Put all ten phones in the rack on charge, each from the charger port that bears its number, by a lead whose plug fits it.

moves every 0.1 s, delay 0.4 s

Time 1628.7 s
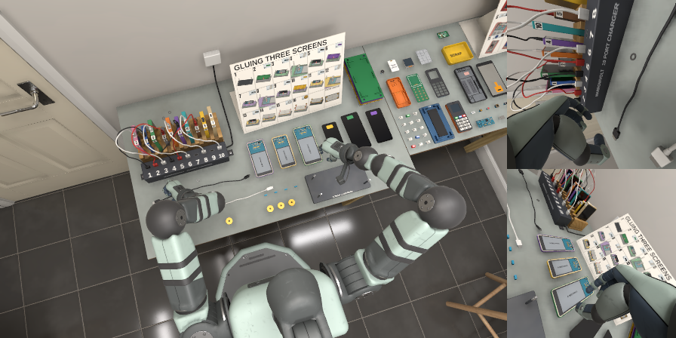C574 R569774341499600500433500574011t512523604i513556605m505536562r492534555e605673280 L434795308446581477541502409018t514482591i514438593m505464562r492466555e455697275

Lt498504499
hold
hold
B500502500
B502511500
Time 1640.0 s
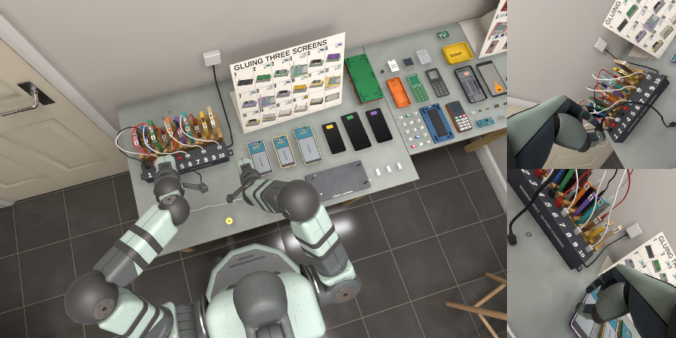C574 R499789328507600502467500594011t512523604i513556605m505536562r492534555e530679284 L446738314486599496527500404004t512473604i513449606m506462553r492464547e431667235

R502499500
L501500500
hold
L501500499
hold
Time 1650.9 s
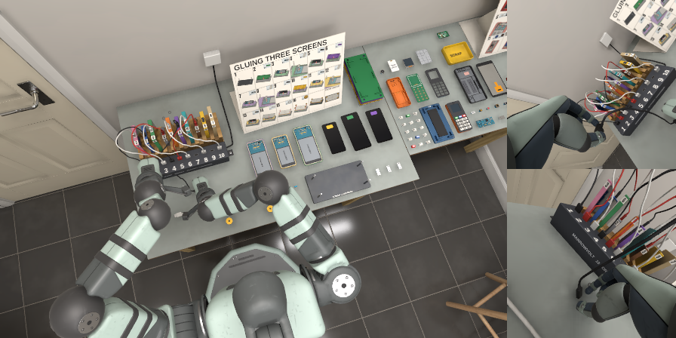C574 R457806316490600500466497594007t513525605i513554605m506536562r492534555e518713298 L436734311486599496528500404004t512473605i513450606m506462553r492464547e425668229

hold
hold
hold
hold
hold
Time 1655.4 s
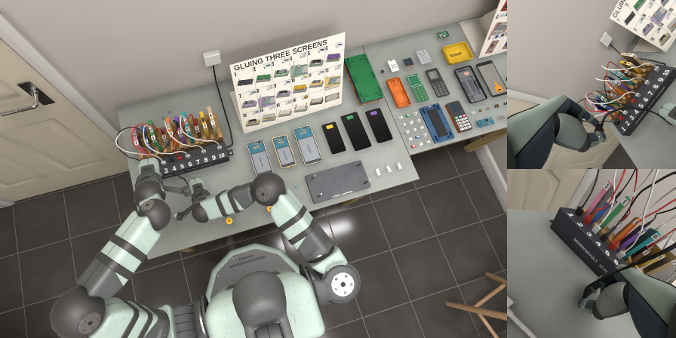C574 R454806315485599499471496596001t513530604i513549605m506537554r492534549e519717300 L436735311486599496528500404005t512473605i513450606m506462553r492464547e425668229

R508499502495499514500 L504504499
R509499502495500514500 L504504500
R509499502495500514500 L504504500
R509499501496500514500 L504503500
R510500501496500514500 L504503500
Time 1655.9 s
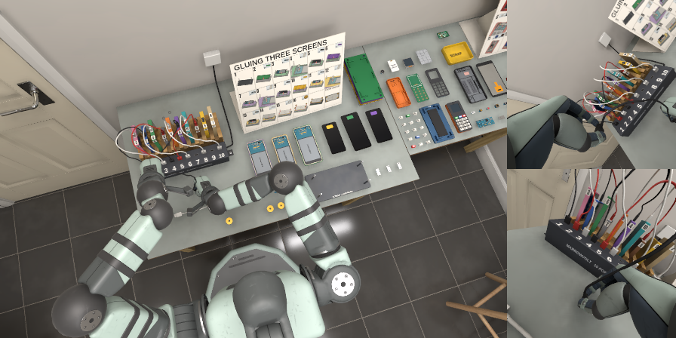C574 R456804316464593492471497596001t513530604i513549605m506538553r492535547e533718308 L438736312486599496528500404005t512473605i513450606m506462553r492464547e426669230

R509500501495500514500 L504503500
R508500502495500514500 L504504500
R507501502496500513500 L504503500
R506502501496500512500 L504503500
R504502500497500509500 L503502499
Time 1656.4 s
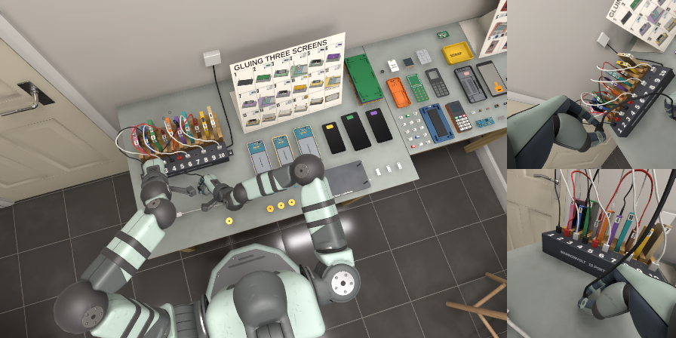C574 R460804317443580484472498596001t513530604i513549605m506538553r492535547e548722314 L439739312486599496528500404005t512473605i513450606m506462553r492464547e426669231

R503502500498500507500 L502501499
L501500499
L501500499
Le497501504
hold
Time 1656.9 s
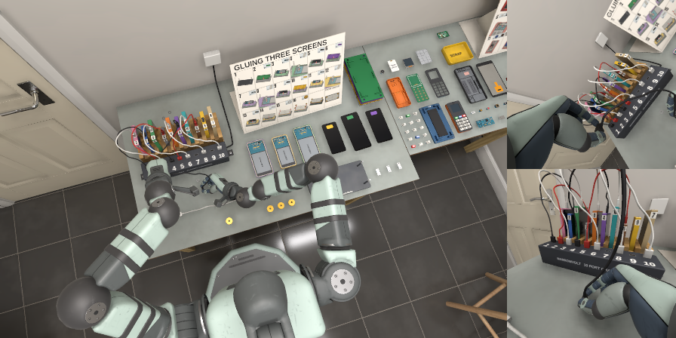C574 R462805318429567480472500596001t513530604i513549605m506538553r492535547e556728315 L441740313486599496528500404005t512473605i513450606m506462553r492464547e427669233

hold
hold
hold
hold
hold
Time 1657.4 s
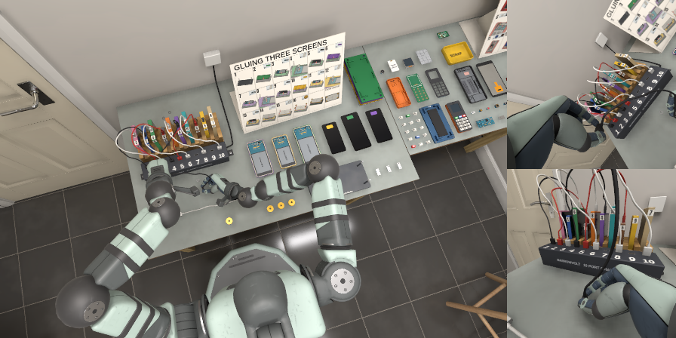C574 R462805318427565479472500596001t513530604i513549605m506538553r492535547e556729315 L441741313486599496527500404005t512473605i513450606m506462553r492464547e426669233

R500499499
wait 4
R501501499t500507498i501493498r500501500
Rt500506498m500500501
R501502499r500500501
hold
R501501499t501506498
Ri501494498m500500501
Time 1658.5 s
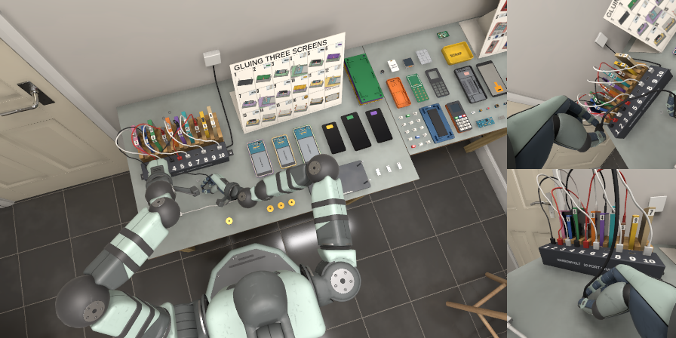C574 R462805318427565479472500596001t512530604i513549606m506538553r492536547e556730315 L441741313486599496528500404005t512473605i513450606m506462553r492464547e426669233

R500501499
hold
hold
R501500499
R501501499
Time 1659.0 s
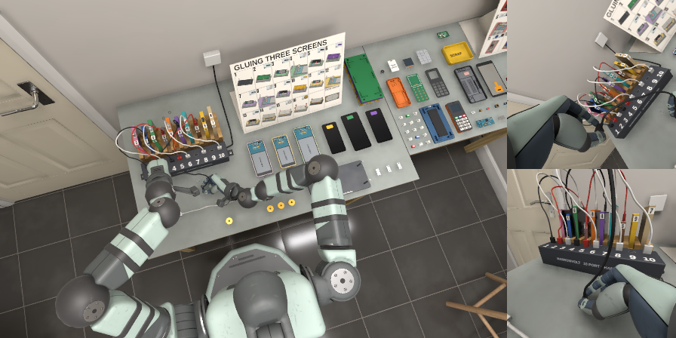C574 R462806318427565479472500596001t512530604i513549605m506538554r492535548e556730315 L441741313486599496528500404005t512473605i513450606m506462553r492464547e426669233

hold
hold
hold
R501500499500500499500
R500500499501500496500
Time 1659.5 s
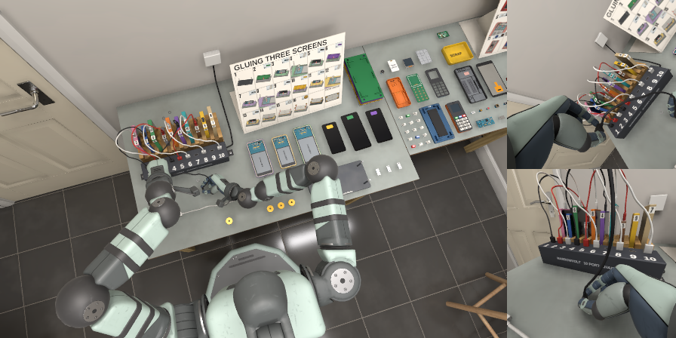C574 R462806318427565479472500596001t513530604i513549605m506538554r492535548e556730315 L441741313486599496528500404005t512473605i513450606m506462553r492464547e426669233

R500499499502500494500
R499499499502500493500
R499499499502500493500
R500500499502500493500
R500500499502500494500
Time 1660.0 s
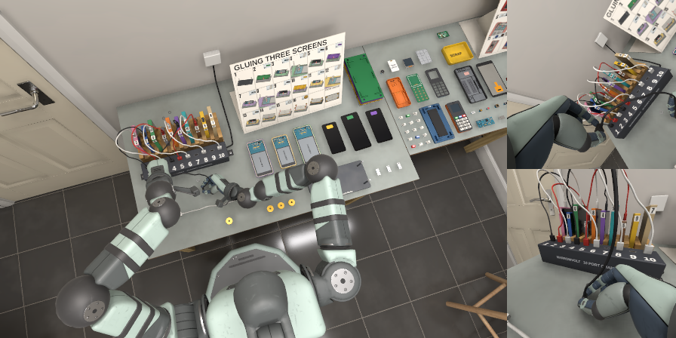C574 R462806318429567480472500596001t513530604i513549605m506538554r492535548e555730315 L441741313486599496528500404005t512473605i513450606m506462553r492464547e426669233

R500499499502500493500
R500499499502500493500
R500500499502500493500
R500500499502500493500
R500499499502500493500
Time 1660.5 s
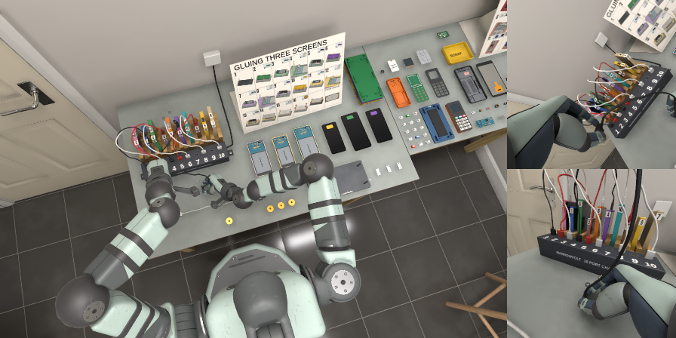C574 R462806317437576482472499596001t513530604i513549605m506538554r492535548e552725314 L441741313486599496528500404005t512473605i513450606m506462553r492464547e426669233

R500499499502500493500
R499500499502500493500
R499500499502500493500
R500500499502500493500
R501499499502500495500
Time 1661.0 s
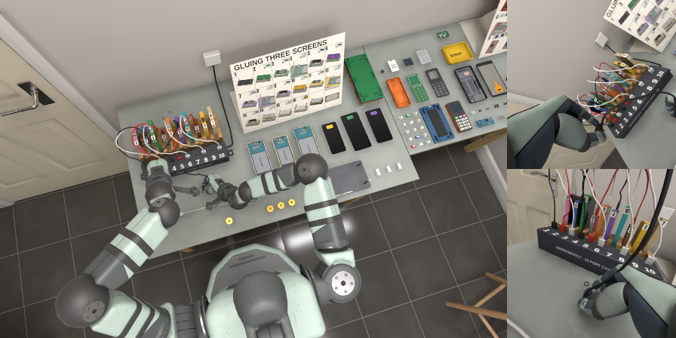C574 R462806317448584485472499596001t513530604i513549605m506538554r492535548e545720313 L441741313486599496528500404005t512473605i513450606m506462553r492464547e426669233

hold
hold
hold
R501494500500499497500
R502487500501499495500
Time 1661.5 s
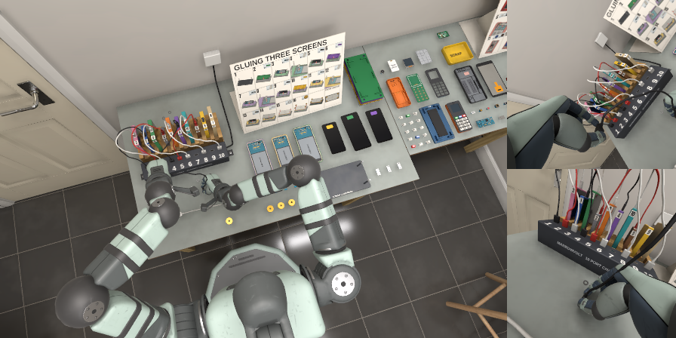C574 R462806317456589488472499596001t513530604i513549605m506538554r492535548e541718311 L441741313486599496528500404005t512473605i513450606m506462553r492464547e426669233

R504478502501500495500 L501499499501499499500
R508473503501500496500 L501499498502498498500
R512469507 L502499498502496497500
R516468509500499499500 L503499499503495496500
R519468512 L503500500503495496500
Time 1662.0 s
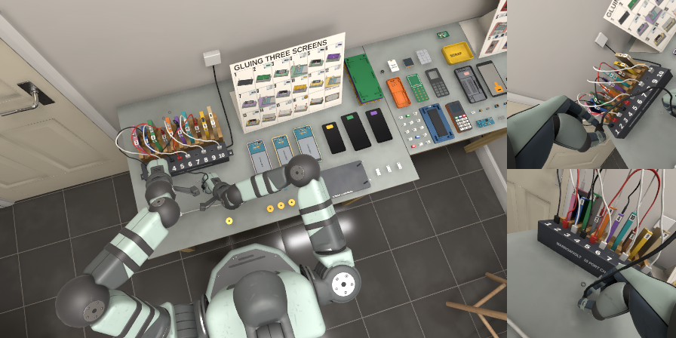C574 R463803318460591488471500596001t513530604i513549605m506538554r492535548e540716310 L441741313486599496528500404005t512473605i513450606m506462553r492464547e426669233

R520469513 L503500500503496496500
R519470513 L503500500504495496500
R517469514 L503500500504494495500
R516468516e526487496 L503501500504494494500
R516466520 L503502501505493494500
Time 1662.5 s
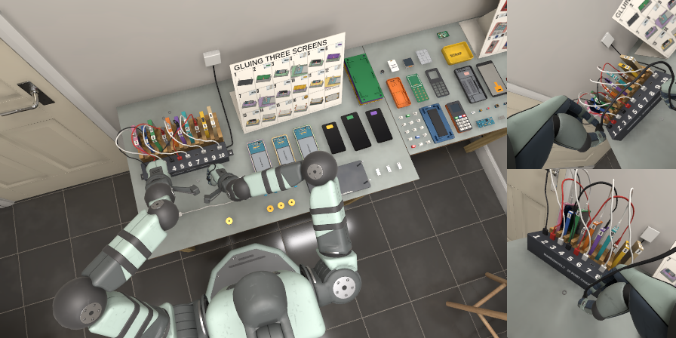C574 R470788323463592489471500596001t513530604i513549605m506538554r492535548e548704309 L442741313493600500535502406005t512473605i513450606m506462553r492464547e425669233

R516465523 L504503502506492494500
R514466524 L505504503506492494500
R510470524 L505505503505493493500
R506475524 L505506504505493493500
R500482525 L505507505506492493500
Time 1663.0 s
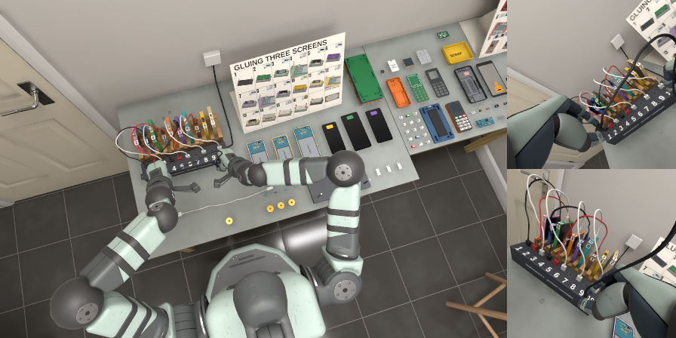C574 R479769333463592489471500596001t513530604i513549605m506538554r492535548e565694306 L443742314503600509547506412005t512473605i513450606m506462553r492464547e423670233

R495488525 L506507506506491493500
R491492525 L508508506507490492500
R490493526 L509509507507490491500
R488494527 L510511508507490491500
R487495527501501500500 L511513509507490492500
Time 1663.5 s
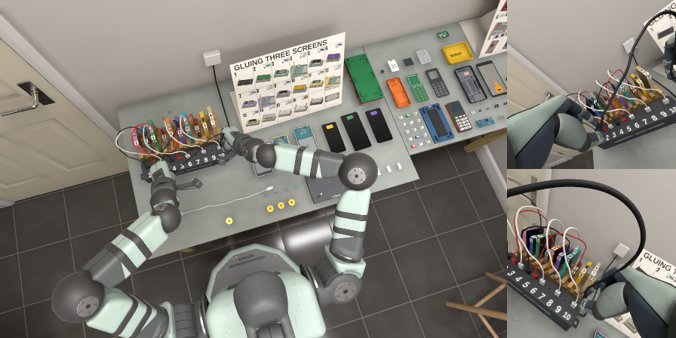C574 R480758346463592488471500596001t513530604i513549605m506538554r492535548e567691304 L446745317513597520560508420005t512473605i513450606m506462553r492464547e423672236

R486496526 L512515510507490492500
R486498524 L513516511507490491500
R485501521 L516519513507491491500
R484504519 L520522515507490492500
R484507517 L520524517507490492500
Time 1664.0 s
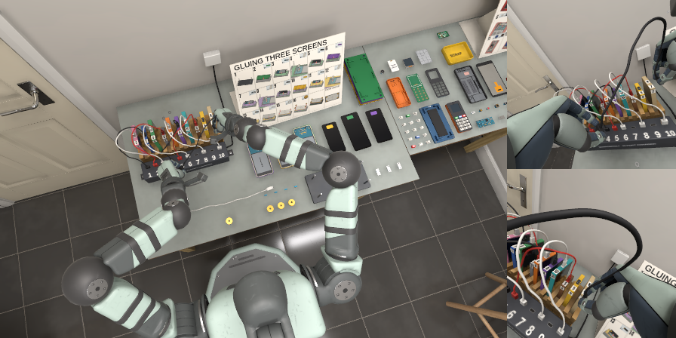C574 R475756359463592489471500596001t513530604i513549605m506538554r492535548e559693305 L451750322522592533573507432005t512473605i513450606m506462553r492464547e425673242

R485510515 L519527517507490492500
R488513510 L512529513506492493500e513525530
R492515506 L505531509504495495500
R495516503 L501531505
R497516502 L500530502501499499500
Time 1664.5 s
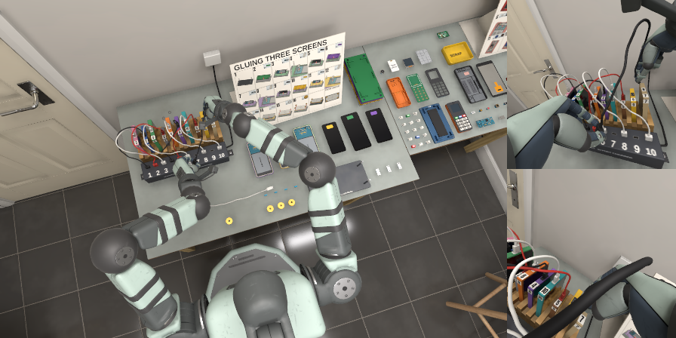C574 R466758370463592489471500596001t513530604i513549605m506538554r492535548e546699307 L460762331528583548585503447005t512473605i513450606m506462553r492464547e435678257

R499515501t500505499i501493498r500500501 L500525500
R500511500 L500518500
R501506498 L500509499
R501502498 L500503498
hold
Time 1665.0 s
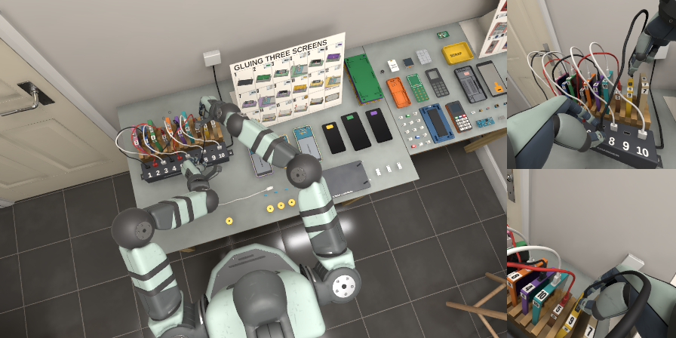C574 R462766374463592489471500596001t513530604i513549605m506538554r492535548e539707308 L462778335530579554588500452005t512473605i514450606m506462553r492464547e439690269

hold
hold
hold
R501499498499500502500
R501499498499500504500t502506498i501495498
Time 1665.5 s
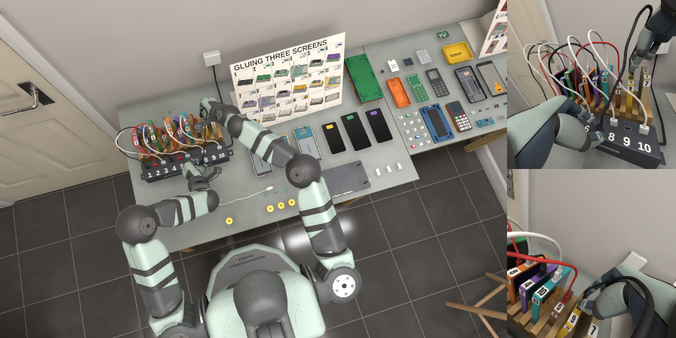C574 R462769374463592489471500596002t512529604i513548605m506538554r492536549e539709308 L462781335530579554588500452005t512473605i514450606m506462553r492464547e440693271

R502500499498500506500
R503500499498500508500
R504500499497500510500
R504500499497500511500
R502500499497500510500
R502500498497500509500
R502499498498500508500
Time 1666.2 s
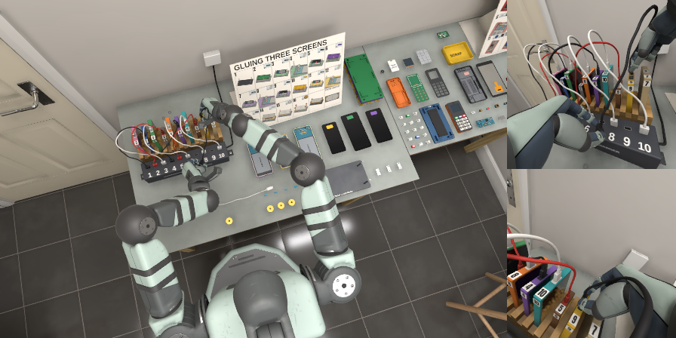C574 R463769374456589487471500596002t513529604i514549605m506538554r492536549e543710310 L462781335530579554588500452005t512473605i514450606m506462553r492464547e440693271

R502499499499500506500
hold
hold
hold
hold
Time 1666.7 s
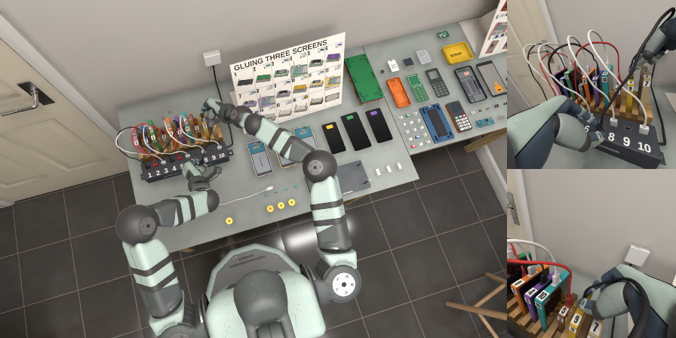C574 R463769373442579483471500596002t513529604i514549605m506538554r492536549e551713313 L462781335530579554588500452005t512473605i514450606m506462553r492464547e440693271

L505500502
L511501505501499500500
L518502508
L523502510501498500500
L527503513502498499500
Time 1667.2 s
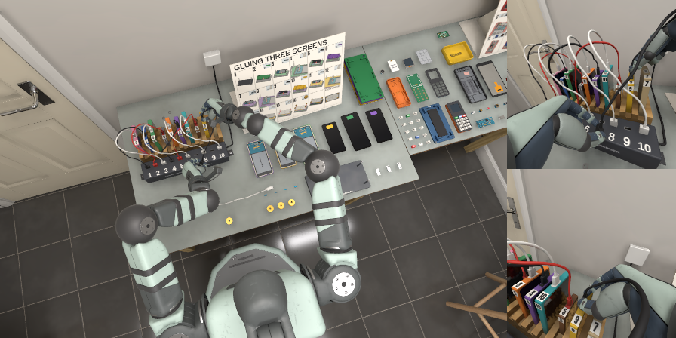C574 R463769373440578482471500596002t513529604i514549605m506538554r492536549e552714313 L462781335530579554588500452005t512473605i514450606m506462553r492464547e440693271

L529505515502498499500
L528505515502498499500
L524504513502498500500
L519502510502499500500
L515501506
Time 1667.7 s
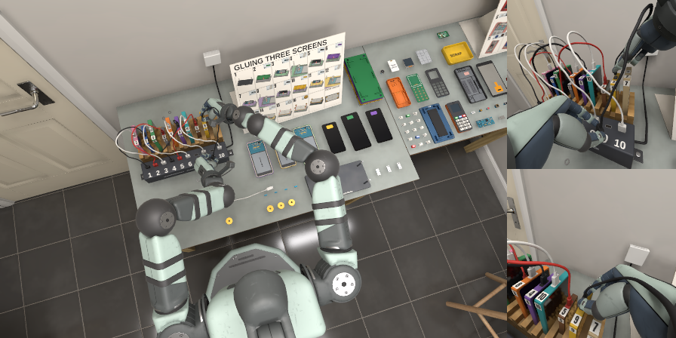C574 R464769374440578482471500596002t513529604i514549605m506538554r492536549e552714313 L474783342529577557589500455004t512473605i514450606m506462553r492464547e452698277

L508500503
L502500500
hold
hold
hold
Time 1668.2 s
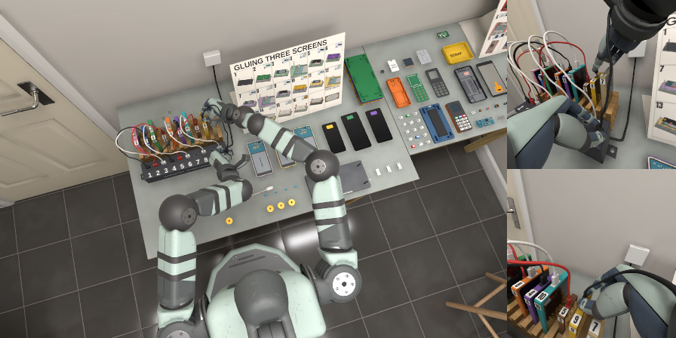C574 R464769374440578482471500596002t513529604i514549605m506538554r492536549e552714313 L483785347528576559590501457004t512473605i514450606m506462553r492464547e461702279

hold
L499499499
L498499499
hold
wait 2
R500500499
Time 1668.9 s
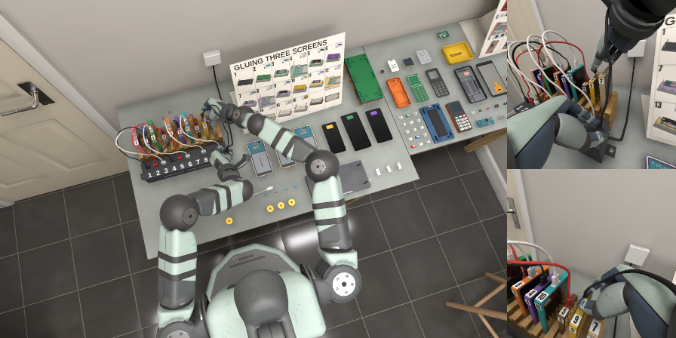C574 R464769374440578482471500596002t513529604i514549605m506538554r492536549e552714313 L483785348528576559590501457004t512473605i514450606m506462553r492464547e461702279

R500501499
R500502498e498507502
R500502498
R500502499
hold
hold
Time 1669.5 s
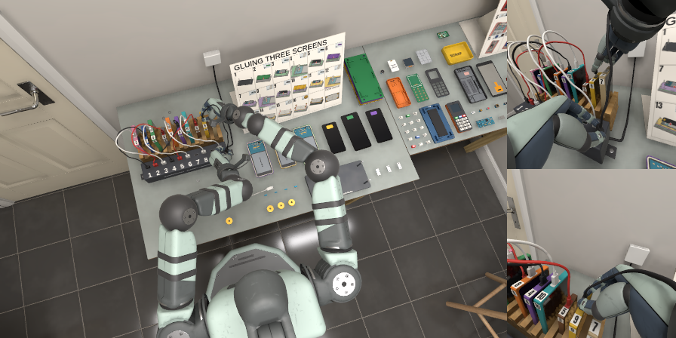C574 R463769374440578482471500596002t513529604i514549605m506538554r492536549e552715313 L483785348528576559590501457004t512473605i514450606m506462553r492464547e461702279

R500501498
hold
hold
R500501498
Rt499505499i501494498
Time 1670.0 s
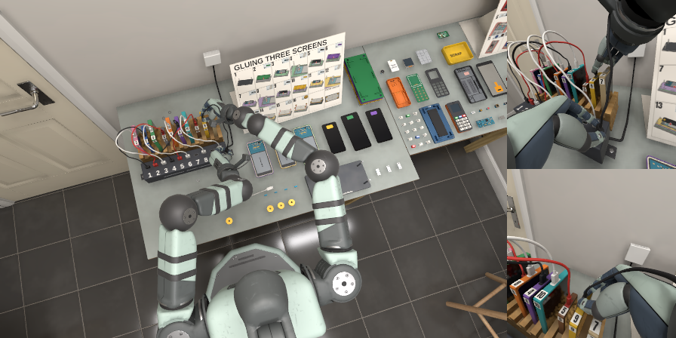C574 R464770374440578482471500596001t513529604i514549605m506538554r492536549e552716313 L483785348528576559590501457004t512473605i514450606m506462553r492464547e461702279

R500502499
R500499499
hold
hold
hold
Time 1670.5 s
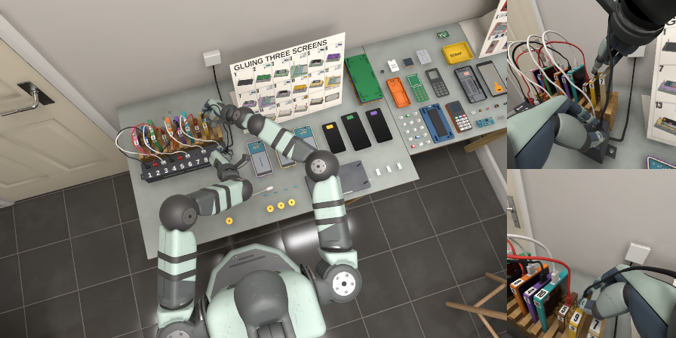C574 R464770374440578482471500596002t513529604i514548605m506538554r492536549e553716313 L483785348528576559590501457004t512473605i514450606m506462553r492464547e461702279

Rt501505499
hold
Rt502508498i501493498
R499498498m500500499r500500499
R499497498t502508497i501492497
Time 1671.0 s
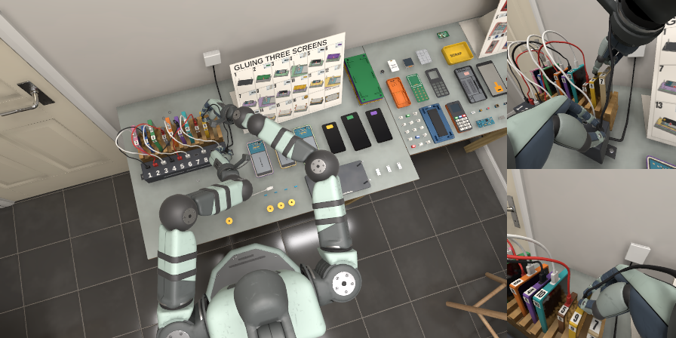C574 R464770374440578482471500596000t512530604i514547605m506538554r492536549e553716313 L483785348528576559590501457004t512473605i514450606m506462553r492464547e461702279

Rt502508497r500501498
R500497499
hold
hold
R500499498
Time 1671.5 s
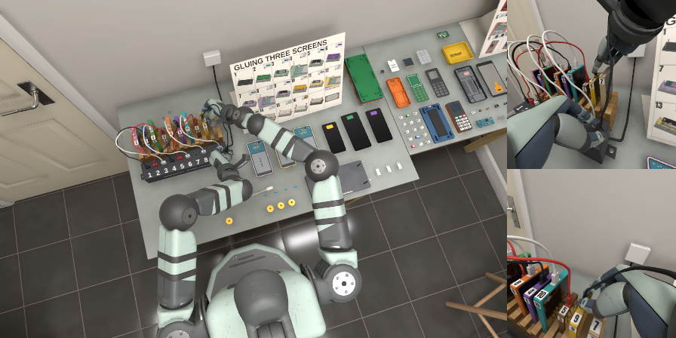C574 R463770374440578482471500596000t513530604i514547605m506538553r492536548e552716313 L483785348528576559590501457004t512473605i514450606m506462553r492464547e461702279

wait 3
R500500499499502500500
R501500499499504500500
R500500498499505499500
R500500498499504499500
R500500498499503500500
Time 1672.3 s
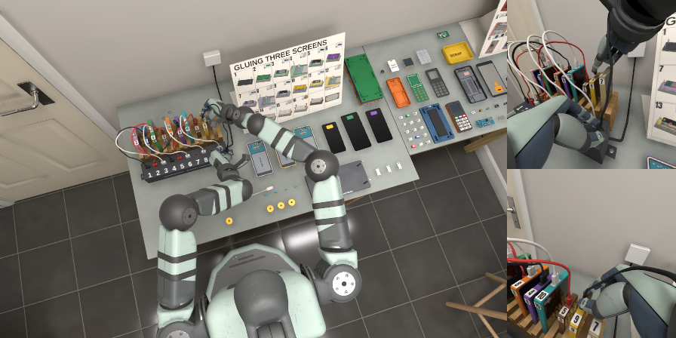C574 R463769374440578482471500596000t513530604i514547605m506538553r492536547e552715313 L483785348528576559590501457004t512473605i514450606m506462553r492464547e461702279

hold
R500500499
hold
hold
R500500499
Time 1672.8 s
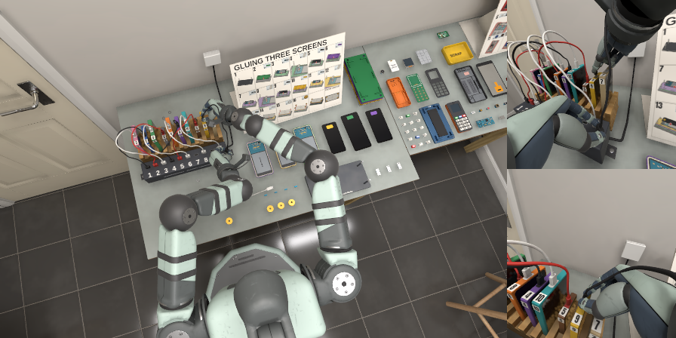C574 R464770374439578485478502598000t513530604i514547605m506538553r492536547e552715313 L483785348528576559590501457004t512473605i514450606m506462553r492464547e461702279

hold
hold
R500500498
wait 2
R499501498
hold
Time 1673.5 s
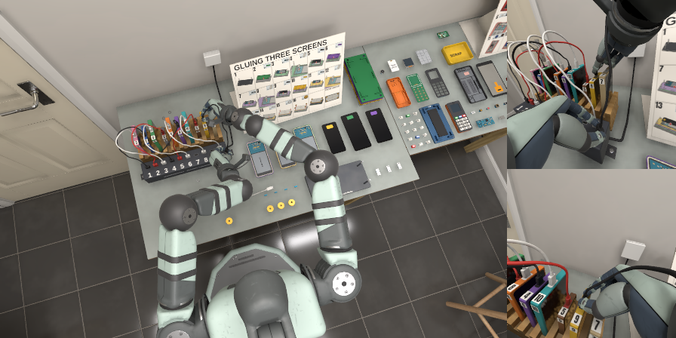C574 R464770374439578485478502598000t513530604i514547605m506538553r492536547e552715313 L483785348528576559590501457004t512473605i514450606m506462553r492464547e461702279

hold
R500501499
hold
hold
R500499498
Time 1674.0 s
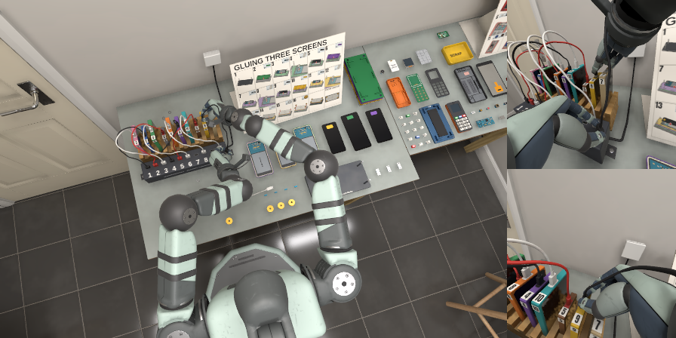C574 R463771374439578485478502598000t513531604i514547605m506538553r492536547e552715313 L483785348528576559590501457004t512473605i514450606m506462553r492464547e461702279

hold
hold
hold
hold
hold
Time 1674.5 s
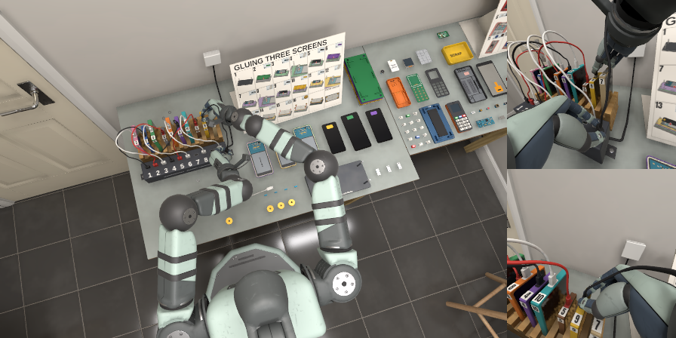C574 R464771374439578485478502598000t514531604i514547605m506538553r492536547e552715313 L483785348528576559590501457004t512473605i514450606m506462553r492464547e461702279

Rt501510497i501491497m500500499
R499501498t501511497
hold
Rt501510497
R500502499i502489496
hold
R500502498
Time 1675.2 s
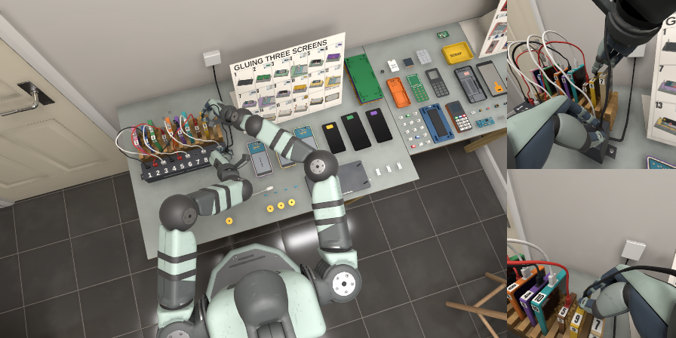C574 R463771374439578485478502598000t514531604i513548605m506538553r492536547e552715313 L483785348528576559590501457004t512473605i514450606m506462553r492464547e461702279

hold
R500502498
hold
hold
hold
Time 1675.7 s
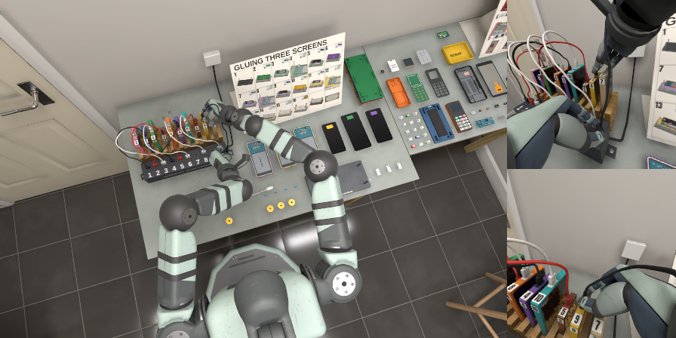C574 R463771374439578485478502598000t514532604i514548605m506538553r492536547e552715313 L483785348528576559590501457004t512473605i514450606m506462553r492464547e461702279

R500503498
hold
hold
Rt499510496i502488495
Rt499513495i502486494
R500504498i502485494
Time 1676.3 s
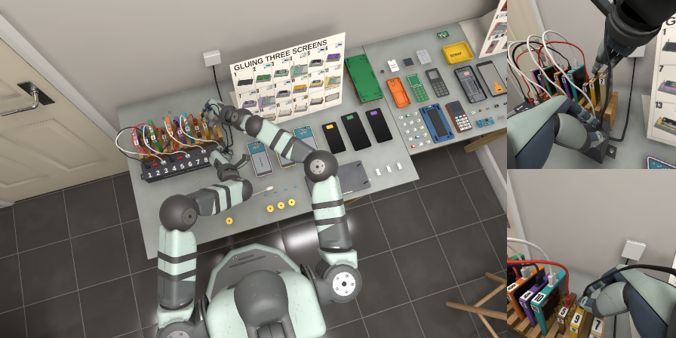C574 R463771374439577485478502598000t515532604i514548605m506538553r492536547e552716313 L483785348528576559590501457004t512473605i514450606m506462553r492464547e461702279

hold
R500504497
hold
R499505498
hold
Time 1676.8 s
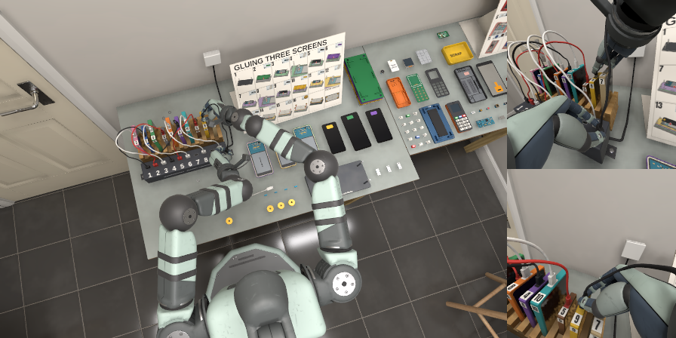C574 R463771374439577485478502598000t514532604i513547605m506538553r492536547e552716313 L483785348528576559590501457004t512473605i514450606m506462553r492464547e461702279

hold
hold
hold
hold
R500505497
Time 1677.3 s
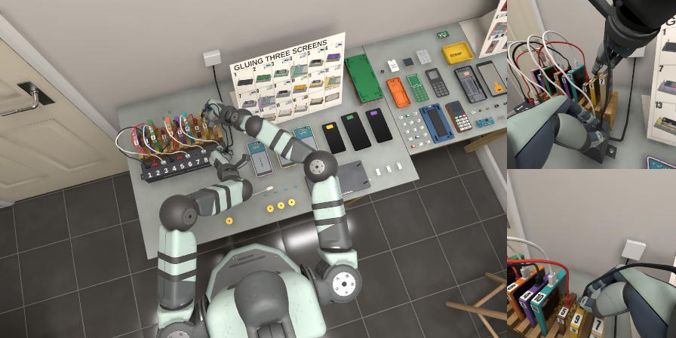C574 R463771374438577485478501598000t515532604i513547605m506538553r492536547e552716313 L483785347528576559590501457004t512473605i514450606m506462553r492464547e461702279

Rt498513495
hold
hold
R500504498
R500503498t497511496i503486495
R500501498
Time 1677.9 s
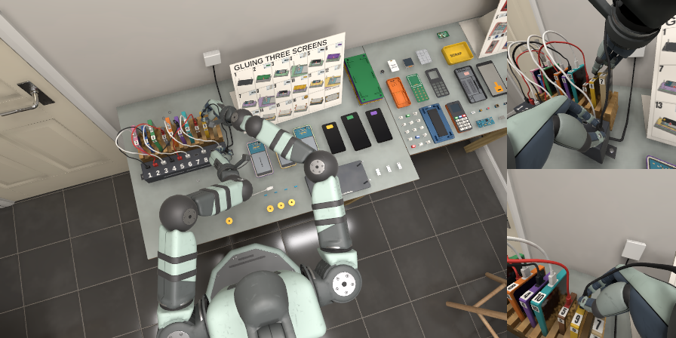C574 R463771374438577485478501598000t515532604i513547605m506538553r492536547e552716313 L483785347528576559590501457004t512473605i514450606m506462553r492464547e461702279

hold
R500500498i500487494
hold
Rt500510496
R500501498i502488495
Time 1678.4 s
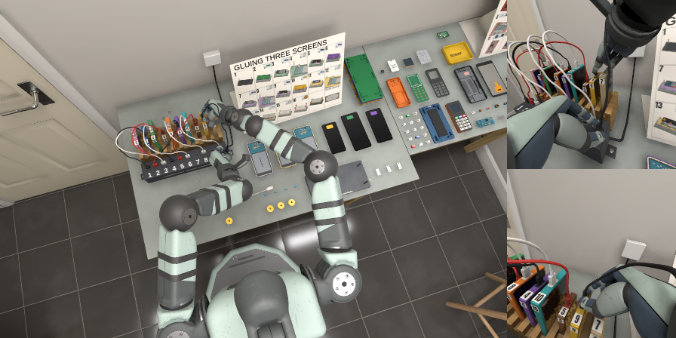C574 R463771374439578485478502598000t513532604i516547606m506538553r492536547e552716313 L483785348528576559590501457004t512473605i514450606m506462553r492464547e461702279

R500500498
Rt502512496i502489496
R500500499
hold
R500499499
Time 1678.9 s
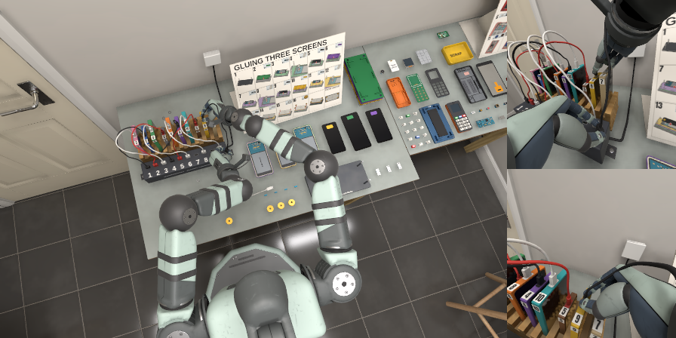C574 R463770374439578485478502598000t511531604i514547605m506538553r492536547e552715313 L483785348528576559590501457004t512473605i514450606m506462553r492464547e461702279

hold
hold
hold
R499500498t502512496i502487495
R499501498500499500500
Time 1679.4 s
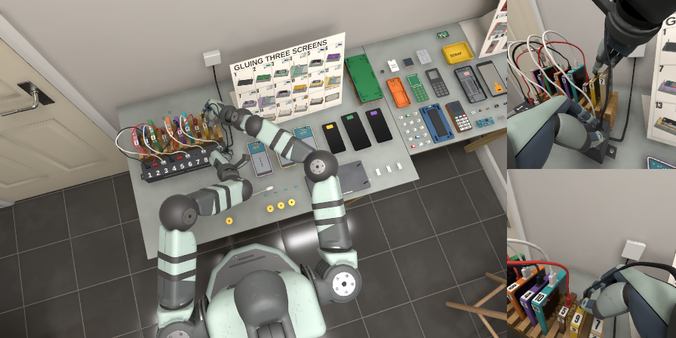C574 R464770374439578485478502598000t512531604i514547605m506538553r492536547e552715313 L483785348528576559590501457004t512473605i514450606m506462553r492464547e461702279

R499502499
R500503499500498500500
hold
R500503499500498499500
hold
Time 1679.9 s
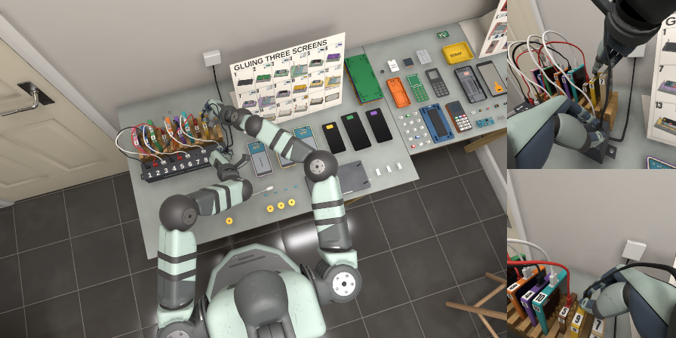C574 R463771374439578484477502597000t512531604i514547605m506538553r492536547e552715313 L483785348528576559590501457004t512473605i514450606m506462553r492464547e461702279

R499503498
R499504498500499500500
R499504498500498500500
hold
hold
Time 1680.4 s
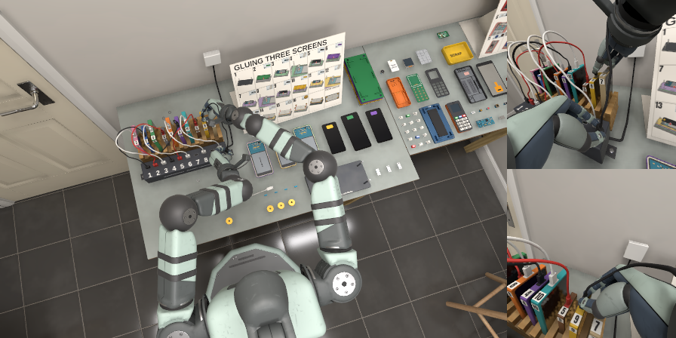C574 R463771374440578483475502597000t513531604i514547605m506538553r492536547e551716313 L483785348528576559590501457004t512473605i514450606m506462553r492464547e461702279

hold
hold
hold
hold
hold
